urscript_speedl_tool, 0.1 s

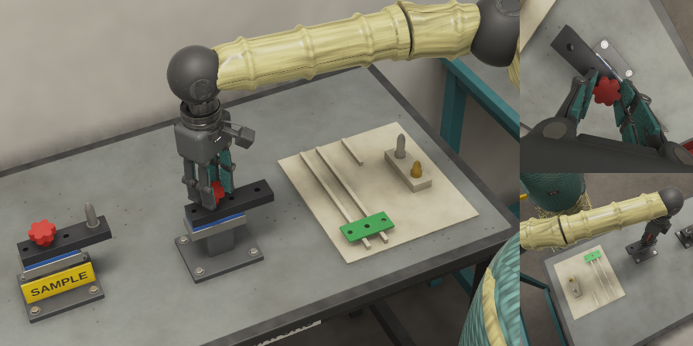R -136 988 1046, 0 100 0, -59 0 -81, 37. Camera 1996, -4 68 74, 100 5 0

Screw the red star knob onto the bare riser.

speedl(in_tool([0.000, 0.000, 0.000, 0.00, -0.01, 1.95]), a=5)
rq_move(254)
